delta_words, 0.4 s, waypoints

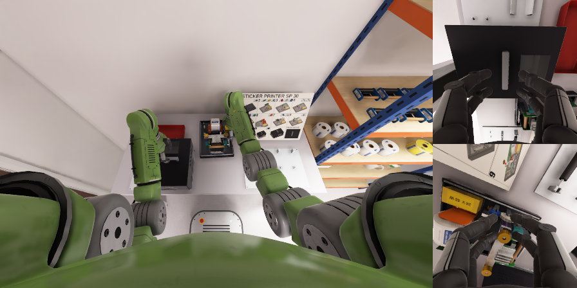R 78 713 484, 0 100 0, 45 0 -89, 21, tips 18 -20 146, 18 18 146, -18 20 146, -18 -21 146. L -253 643 312, 0 100 0, 0 0 100, 46, tips 18 31 147, 18 -31 146, -18 -31 147, -18 31 146. Base. Head 0 60. Camera 826, 0 87 50, 100 0 0

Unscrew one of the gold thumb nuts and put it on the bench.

R left 1 up 2 away 1 tipaway 0 open 11t500495500i500506501m500505501r500497500 L right 0 tipaway 0 open 1t500500500i500499500m500499500r500500500
